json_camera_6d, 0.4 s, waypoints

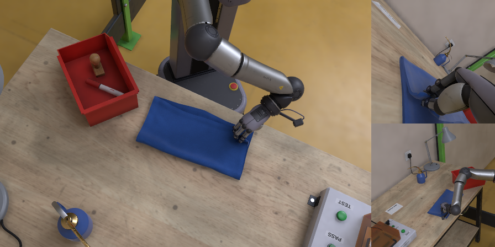R 161 43 1104, -40 57 72, -71 31 -64, 1, tips 11 29 105, 19 41 105, 4 43 106, -10 38 103. Camera 1054, 6 -38 -92
{"arm": {"position": [0.161, 0.043, 1.104], "rotation": [0.581, 0.766, -0.277, -0.708, 0.308, -0.635], "gripper": 0.001, "thumb": [0.011, 0.029, 0.105], "index": [0.019, 0.041, 0.105], "middle": [0.004, 0.043, 0.106], "ring": [-0.010, 0.038, 0.103]}}

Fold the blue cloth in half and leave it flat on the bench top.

{"arm": {"position": [0.167, 0.036, 1.107], "rotation": [0.581, 0.765, -0.276, -0.708, 0.309, -0.634], "gripper": 0.001, "thumb": [0.015, 0.053, 0.095], "index": [0.016, 0.028, 0.099], "middle": [0.004, 0.034, 0.102], "ring": [-0.010, 0.038, 0.103]}}
